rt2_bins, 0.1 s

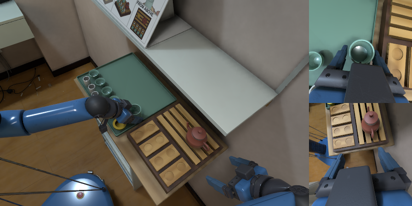R 619 -188 164, -10 64 -76, 99 16 0, 94. L 485 187 40, 62 10 -78, 16 -99 0, 70. Base. Camera 326 -234 778, 29 48 -83, 89 -45 5

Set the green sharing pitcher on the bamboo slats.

0 128 128 128 128 128 128 0 128 128 128 128 128 128 73 128 128 128
